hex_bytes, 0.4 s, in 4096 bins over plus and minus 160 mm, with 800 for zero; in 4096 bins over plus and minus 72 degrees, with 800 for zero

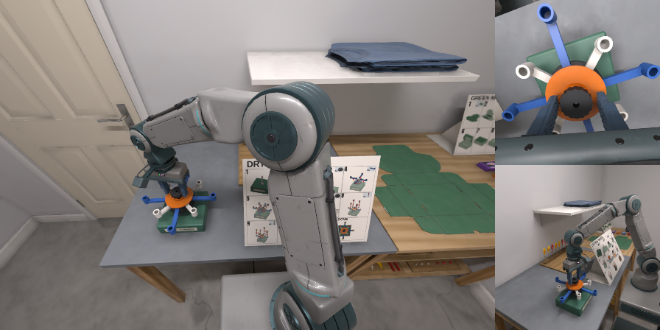R -237 468 361, -1 100 0, -98 -1 17, 52. Base. Camera 616, 0 69 72, 100 0 0

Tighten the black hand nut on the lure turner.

8077E98038037FC30A87E800800800
